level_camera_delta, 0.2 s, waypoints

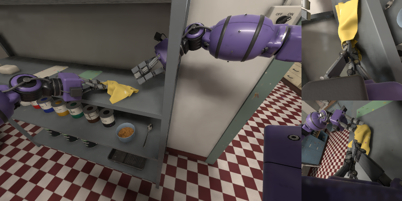R -50 209 425, -83 53 -14, 27 63 73, 0. L -222 281 464, 66 36 66, -26 93 -25, 0. Camera 1231, 0 62 78, 100 0 0

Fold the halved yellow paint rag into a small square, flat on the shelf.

R477510497485505497500 L502500503500496500501
